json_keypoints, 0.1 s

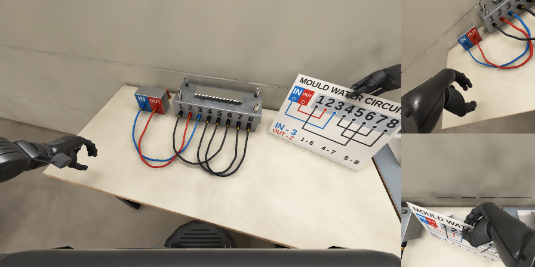R 516 -529 232, -5 59 -80, 76 -50 -42, 12, tips 16 35 122, 21 60 124, 4 64 124, -13 64 122, -28 66 109. L 318 374 122, 0 0 -100, -100 7 0, 34, tips 15 -22 124, 24 -71 126, 6 -71 125, -10 -40 66, -21 -39 60. Base. Head 0 52. Camera 67 -1 591, 61 0 -79, 0 -100 0
{"right": {"points": [522.5, -600.6, 328.1, 504.2, -521.5, 238.3, 528.4, -537.4, 225.0], "thumb": [15.8, 35.5, 122.2], "index": [20.6, 60.4, 123.9], "middle": [4.2, 64.3, 124.3], "ring": [-12.6, 63.8, 121.7], "little": [-27.7, 65.8, 109.1]}, "left": {"points": [317.9, 374.2, 241.7, 291.3, 376.0, 121.6, 345.0, 372.2, 121.7], "thumb": [14.7, -22.4, 124.4], "index": [23.6, -71.2, 125.7], "middle": [6.3, -71.3, 125.3], "ring": [-9.8, -40.2, 66.1], "little": [-21.4, -39.0, 59.6]}, "base": [0.0, 0.0, 0.000], "head": [-0.001, 0.909]}

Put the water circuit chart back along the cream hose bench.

{"right": {"points": [522.7, -600.6, 328.3, 503.3, -520.9, 239.1, 529.4, -538.1, 224.7], "thumb": [14.8, 32.8, 124.0], "index": [20.6, 60.5, 125.1], "middle": [4.2, 62.4, 124.5], "ring": [-12.6, 59.0, 121.7], "little": [-27.7, 61.1, 109.1]}, "left": {"points": [318.0, 374.3, 241.6, 291.3, 376.0, 121.6, 345.3, 372.2, 121.7], "thumb": [14.8, -22.2, 124.4], "index": [23.6, -71.4, 125.7], "ring": [-9.8, -40.2, 66.5], "little": [-21.2, -39.1, 60.0]}, "base": [-0.1, 0.0, 0.000]}
